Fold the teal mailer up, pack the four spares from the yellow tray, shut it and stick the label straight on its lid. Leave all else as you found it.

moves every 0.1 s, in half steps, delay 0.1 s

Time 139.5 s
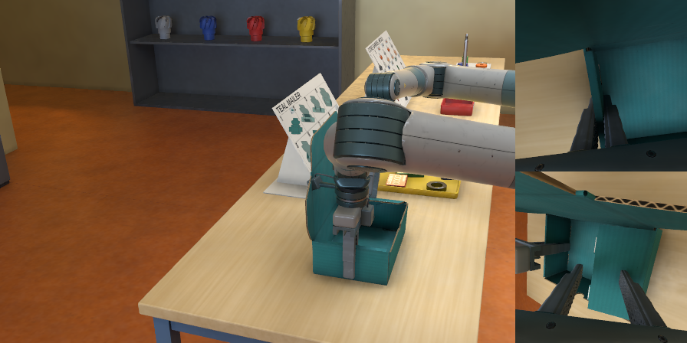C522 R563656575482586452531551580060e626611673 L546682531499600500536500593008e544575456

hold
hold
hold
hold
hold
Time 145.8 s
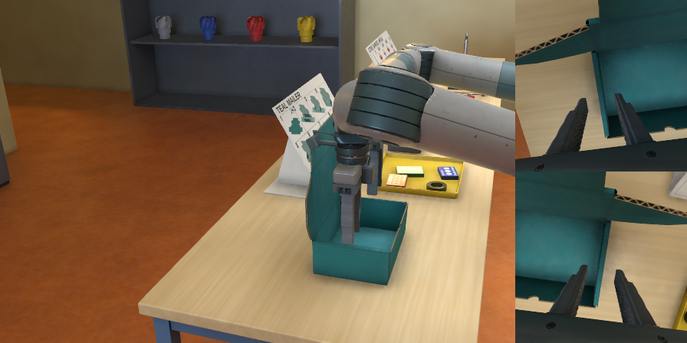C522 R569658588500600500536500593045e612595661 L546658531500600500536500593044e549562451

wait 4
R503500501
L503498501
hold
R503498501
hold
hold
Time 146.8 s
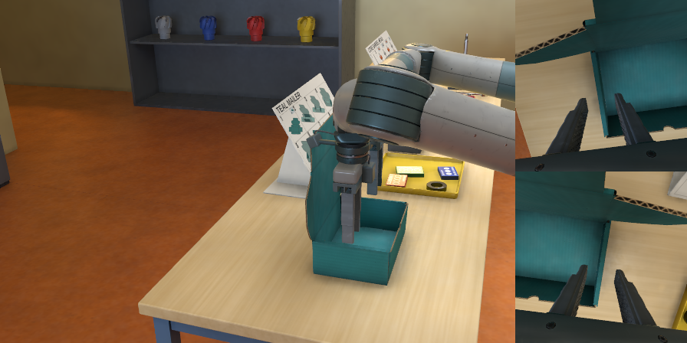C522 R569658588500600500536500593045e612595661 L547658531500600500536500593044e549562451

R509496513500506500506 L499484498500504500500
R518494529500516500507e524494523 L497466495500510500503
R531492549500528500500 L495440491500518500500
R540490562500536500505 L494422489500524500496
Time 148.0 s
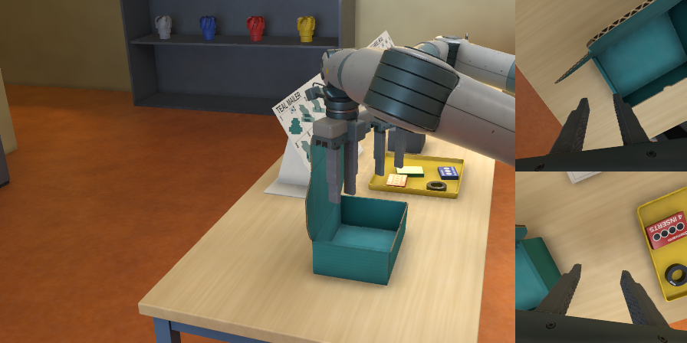C522 R584657617500600500583500556065e640595681 L540633528501600500574499567039e554556444

R525518550502544499500 L476480502499542498503
R523518551500544500500 L475482500501542497500
R522516554500544500500 L475482500501542497496
R523516556500544500504 L473482501502542499494
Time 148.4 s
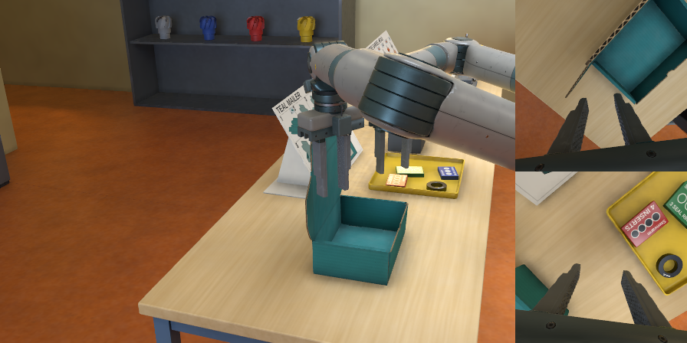C522 R588661626500600500595500533068e649598685 L535630528503600500589498546038e552558445

R524518557500544500500 L473482501500542500500e496506514
R526518556500544500500e555506518 L475482500500542500500
R524518557500544500500 L475482500499542498500
R522516554500544500505 L475480500500542500500
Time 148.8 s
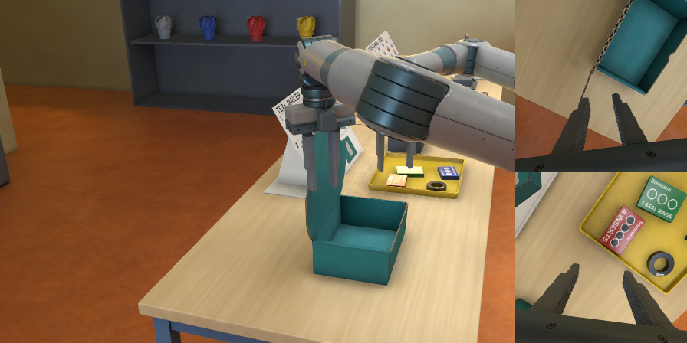C522 R592664636500600500600500506072e659599689 L531627528504600499597497522036e552559447

R520520550500544500500 L475482500502542499500
R519520549503544501500 L475482500502542499500
R520518550503544501500 L477480499501542497500
R520516550500542500503 L477480499499542498503
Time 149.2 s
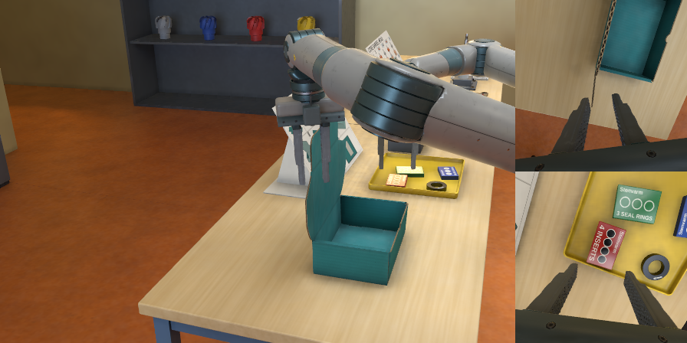C522 R595668645500600500598500480077e667601691 L526624528505600499600495497036e550560448

R518512545500536500500 L479484500500536500500
R514508534500528500500 L484488500500526500495
R510504518 L491494500500514500500
L496498497500506500500
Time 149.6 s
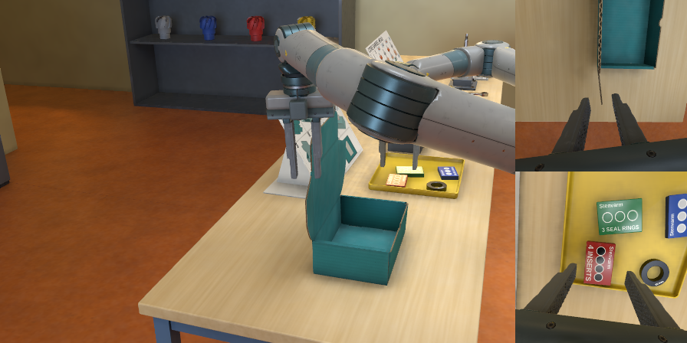C522 R598670652500600500593500462080e673602692 L523622529505600498598495479034e549561450

hold
hold
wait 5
R500496496 L503498496
R500496496500502500500 L502498495
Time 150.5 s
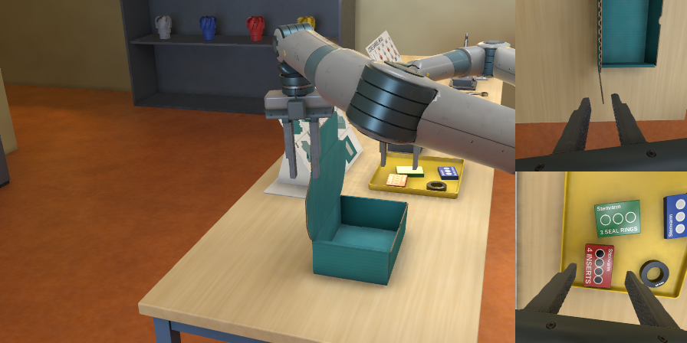C522 R598670652500600500592500462080e673602692 L523622529505600498597495478034e549561451

hold
hold
hold
R500510500500496500500 L502498499
R500522500500492500500
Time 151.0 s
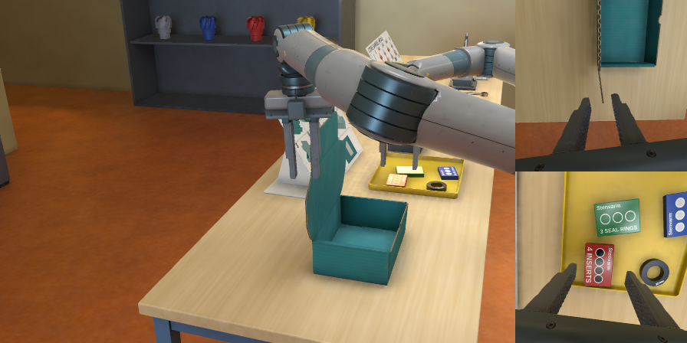C522 R598670652500600500592500461080e673602691 L523622528505600498597495478034e549561450

R497536499500490500500
R497542499501490502500
R495546498501490502500
R496546497500492500500
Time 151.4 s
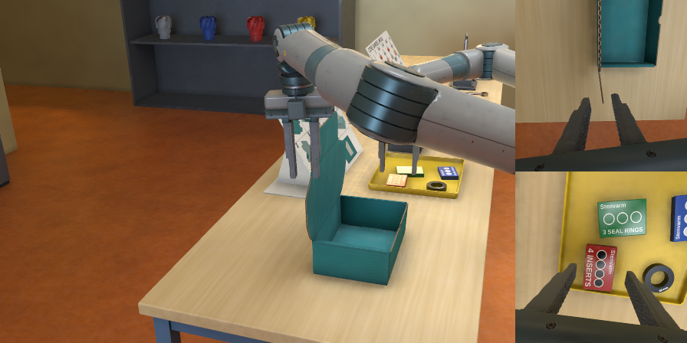C522 R597676652500600500594500466080e672605691 L523622529505600498597495478034e549561450

R499536498
R502526499500498500500
R503514501
hold
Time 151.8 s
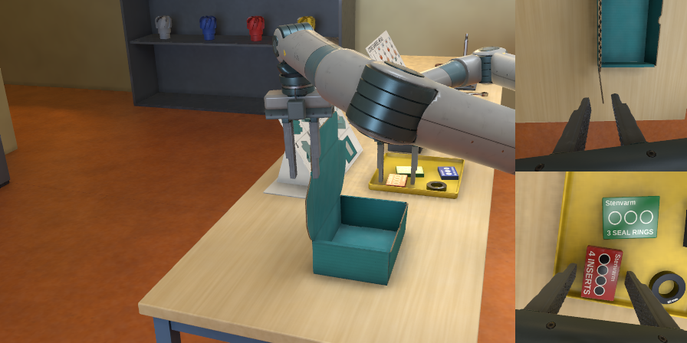C522 R597683652500600500595500469080e672607691 L522622529505600498597495478034e549561450

hold
R501498497500500500496
hold
R501498497500500500496
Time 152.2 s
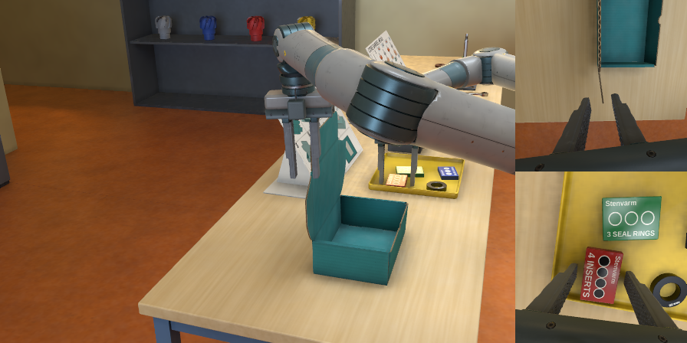C522 R597683652500600500595500469076e672608691 L523622529505600498597495478034e549561450

hold
R502498499501500502496
hold
R502496499500500500496
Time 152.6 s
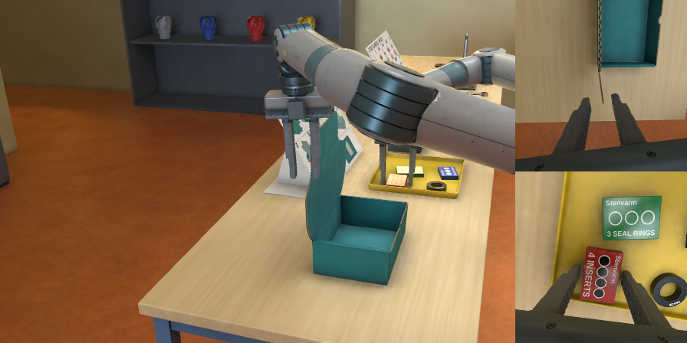C522 R597683652500600500595500469068e672608691 L523622529505600498597495478034e549561450

hold
R501498497500500500496
R501498497
R501498497500500500496
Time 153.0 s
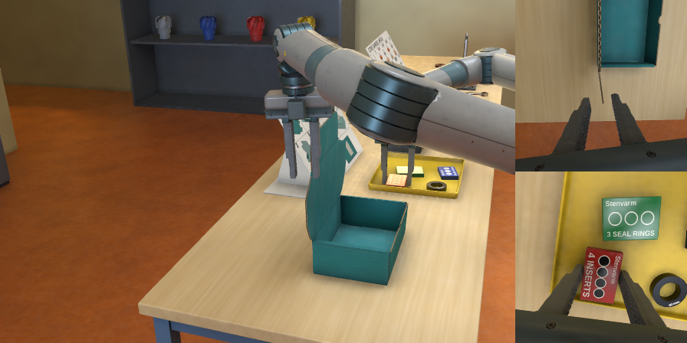C522 R597683652500600500595500469060e672608691 L523622529505600498597495478034e549561450

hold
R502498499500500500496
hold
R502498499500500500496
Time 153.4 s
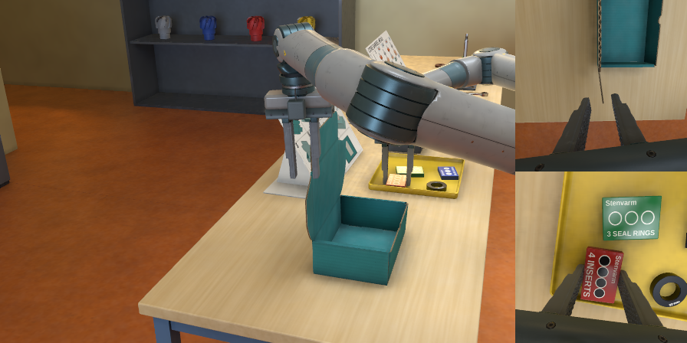C522 R597683652500600500595500469055e672608691 L523622529505600498597495478034e549561450

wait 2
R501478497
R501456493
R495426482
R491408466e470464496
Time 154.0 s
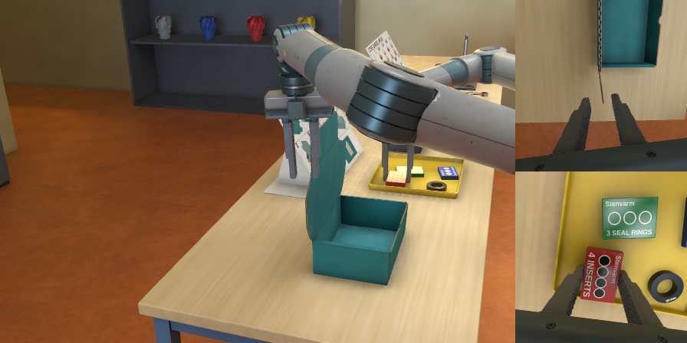C522 R597678652500600499595500469056e672606691 L523622529505600498597495478034e549561450

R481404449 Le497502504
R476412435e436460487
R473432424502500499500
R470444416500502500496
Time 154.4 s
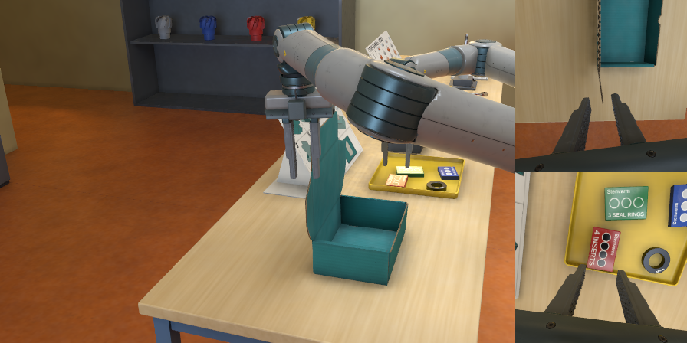C522 R593662642500600500595500469051e663599690 L522621529505600498597495478034e549561450

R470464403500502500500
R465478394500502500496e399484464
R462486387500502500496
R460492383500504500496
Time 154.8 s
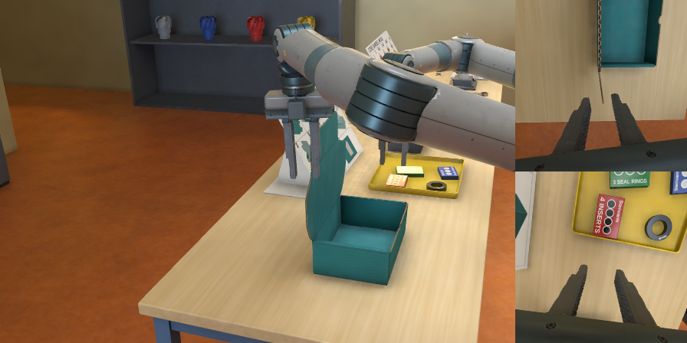C522 R587658624500600501595500468043e646596684 L523622528505600498597495478034e549561450

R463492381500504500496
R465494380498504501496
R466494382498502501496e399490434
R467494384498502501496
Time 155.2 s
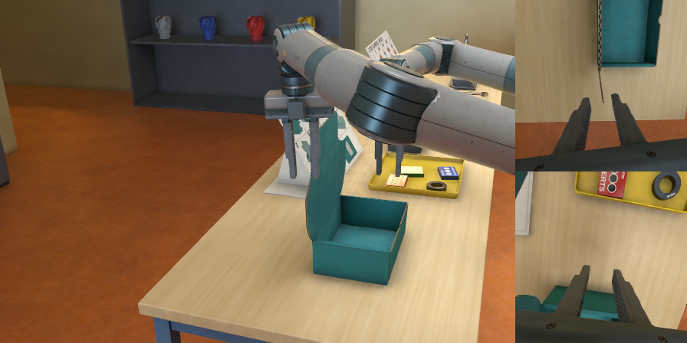C522 R581657607500600501594500466035e632595676 L522622528505600498597495478034e549561450

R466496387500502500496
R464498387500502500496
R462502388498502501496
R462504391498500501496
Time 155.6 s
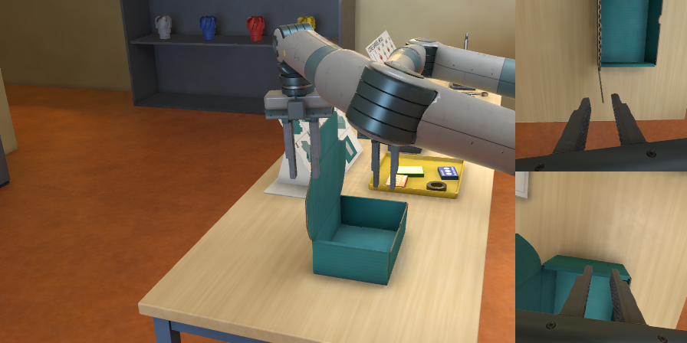C522 R573657584501600501593500464027e611593660 L522622528505600498597495478034e549562450

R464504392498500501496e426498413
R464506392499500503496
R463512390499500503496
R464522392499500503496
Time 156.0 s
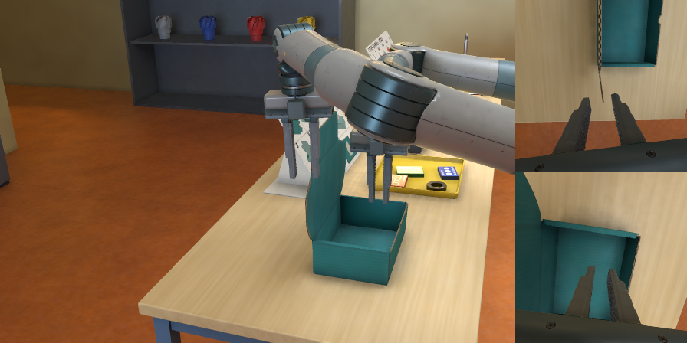C522 R567658568500600501593500464019e601592648 L522622528505600498597495478034e549561450

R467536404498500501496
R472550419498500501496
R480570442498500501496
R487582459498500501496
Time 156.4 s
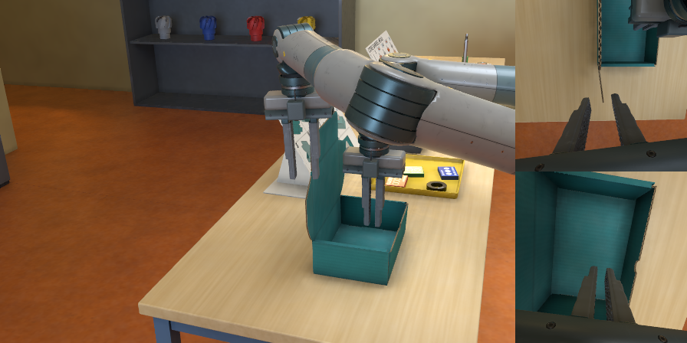C522 R561666550501600500593499464011e590598630 L522622528505600498597495478034e549561450

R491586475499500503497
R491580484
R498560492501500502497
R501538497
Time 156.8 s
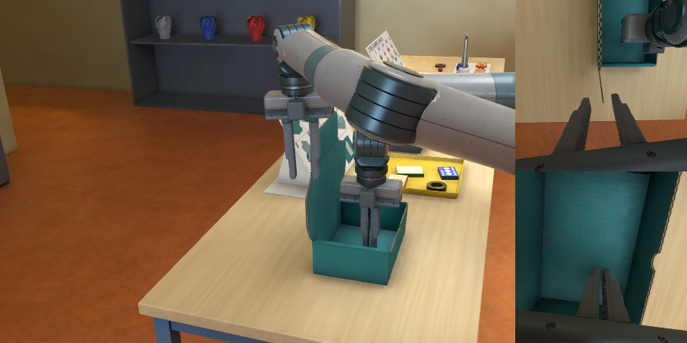C522 R559681547500600500593500464000e588607626 L522622528505600498597495478034e549561450

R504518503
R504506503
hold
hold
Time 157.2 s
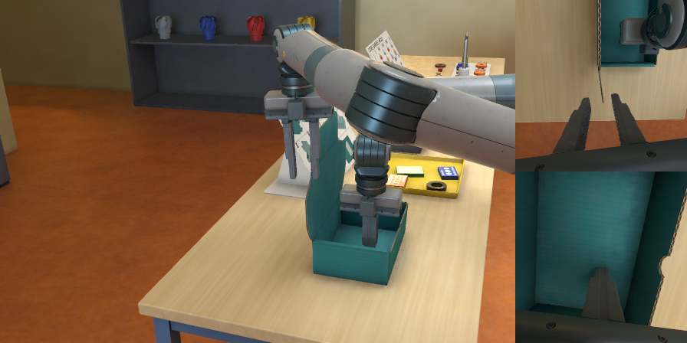C522 R559683547500600501593500464000e588608626 L522622528505600498597495478034e549561450

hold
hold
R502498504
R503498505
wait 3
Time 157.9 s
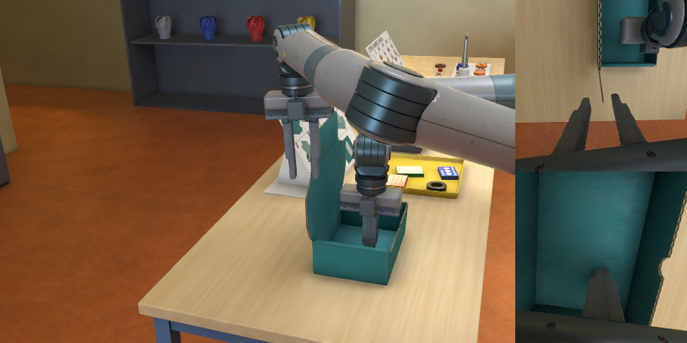C522 R559683547500600501593500464000e589608626 L522622528505600498597495478034e549561450

R505480504500500500507
R506456511500500500514
R508424514
R510404519498500501511
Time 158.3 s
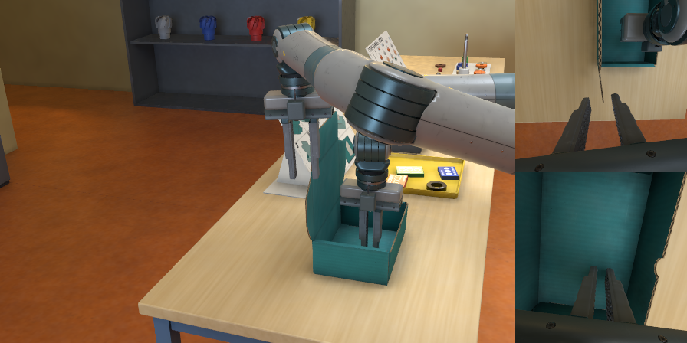C522 R560677549500600501593500464014e589604628 L522622528505600498597495478034e549561450

R514404531
R519418549500500500515
R527440572e534460563
R535460590501500497515
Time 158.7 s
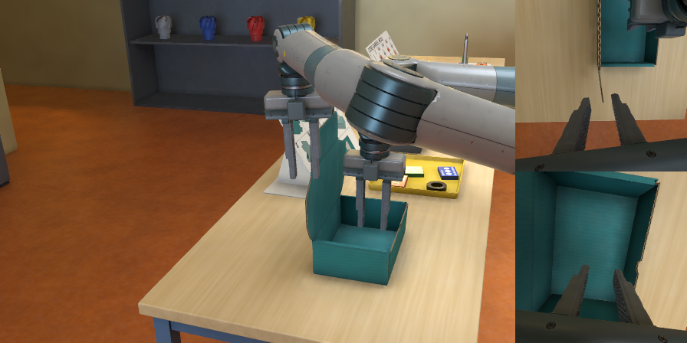C522 R563663556500600500593501464040e593596635 L522622528505600498597495478034e549561450

R542476602
R547490609499500498515
R546492611
R545492612500500500510
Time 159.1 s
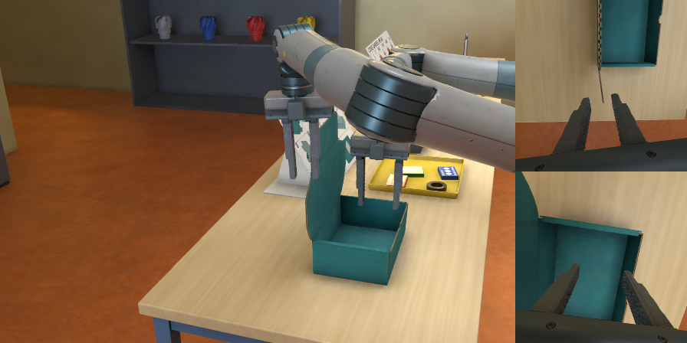C522 R570660574500600500593500464070e604594652 L522622528505600498597495478034e549561450

R543492613
R541494614502498499500
R539498615
R538504613502498499500e595506574
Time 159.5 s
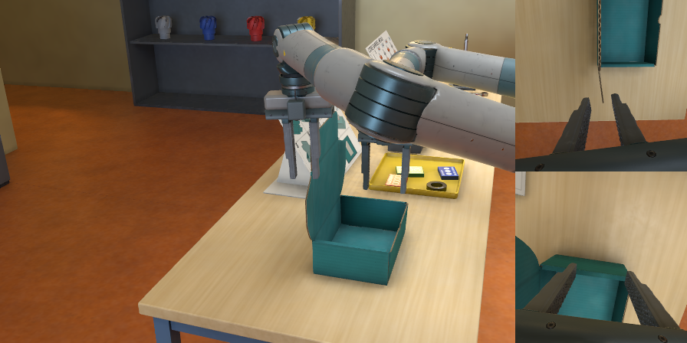C522 R577659594500600500594500465080e619595668 L522622528505600498597495478034e549561450

R538508613502498499500
R538510613502496499500
R539508615
R539510615500496500500
